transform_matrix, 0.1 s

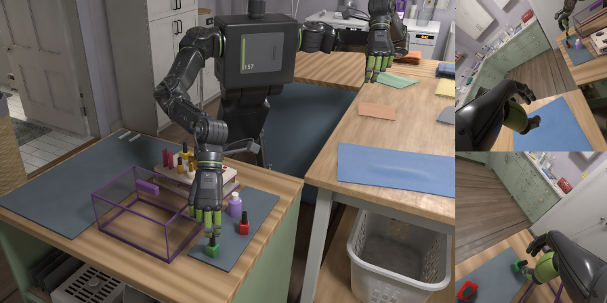R 707 -326 103, 0 0 -100, 95 -32 0, 29, tips 15 25 124, 24 68 125, 6 69 125, -10 40 66, -22 39 60. L 400 250 325, 1 0 -100, -91 42 -1, 32, tips 15 -23 124, 24 -70 125, 7 -70 125, -10 -41 66, -21 -39 60. Base. Camera 1366 -479 698, -83 23 -50, 26 96 1
right matrix: 0.324 0.946 -0.001 0.707 0.946 -0.324 -0.001 -0.326 -0.001 0.000 -1.000 0.103; gripper: 0.029; thumb: 0.015 0.025 0.124; index: 0.024 0.068 0.125; middle: 0.006 0.069 0.125; ring: -0.010 0.040 0.066; little: -0.022 0.039 0.060
left matrix: -0.422 -0.906 0.007 0.400 -0.906 0.422 -0.002 0.250 -0.002 -0.007 -1.000 0.325; gripper: 0.032; thumb: 0.015 -0.023 0.124; index: 0.024 -0.070 0.125; middle: 0.007 -0.070 0.125; ring: -0.010 -0.041 0.066; little: -0.021 -0.039 0.060
base: 0.000 0.000 0.000

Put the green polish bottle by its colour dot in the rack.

right matrix: 0.324 0.946 -0.001 0.708 0.946 -0.324 -0.001 -0.326 -0.001 -0.001 -1.000 0.102; middle: 0.006 0.068 0.125; little: -0.021 0.040 0.059
left matrix: -0.422 -0.906 0.006 0.400 -0.906 0.422 -0.002 0.250 -0.001 -0.007 -1.000 0.324
